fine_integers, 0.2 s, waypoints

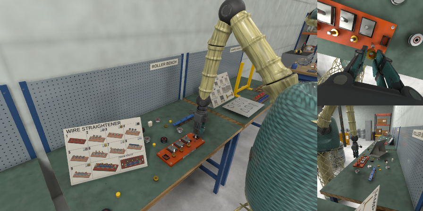R 480 -358 125, 0 0 -100, -35 -94 0, 25. Base. Camera 290 603 808, 41 -79 -46, -88 -47 2
47977,-35807,12466,-30903,5517,36,2479,0,0,0

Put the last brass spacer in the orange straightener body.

48535,-36419,11432,-30972,5544,-51,1598,0,1,-4
